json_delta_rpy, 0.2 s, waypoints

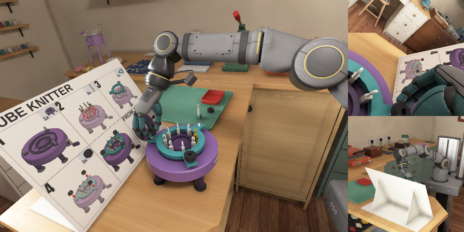R 615 -97 128, 0 0 -100, 58 82 0, 18, tips 11 23 104, 18 52 104, 4 55 106. Base. Camera 439 299 425, 23 -82 -52, -97 -20 -11

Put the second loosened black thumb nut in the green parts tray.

{"arm": {"position": {"x": 0.4, "y": -1.1, "z": 5.3}, "rotation": {"roll": 0.1, "pitch": 0.0, "yaw": -0.4}, "grip": 0.04, "thumb": {"thumb_x": -0.3, "thumb_y": 17.5, "thumb_z": -5.7}, "index": {"index_x": -0.6, "index_y": -8.5, "index_z": -3.1}, "middle": {"middle_x": -0.5, "middle_y": -7.4, "middle_z": -2.9}}}
